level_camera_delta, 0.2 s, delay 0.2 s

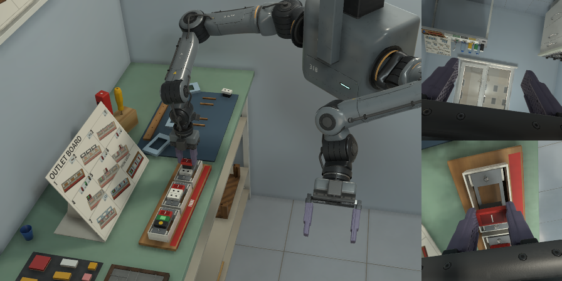R -174 1308 1551, 0 100 -1, 96 0 -28, 42. L 204 983 879, -22 50 -84, 97 0 -26, 94. Base. Camera 1403, -4 62 78, 100 7 0

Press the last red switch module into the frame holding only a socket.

R500514500500500500491 L500500500 B500500500
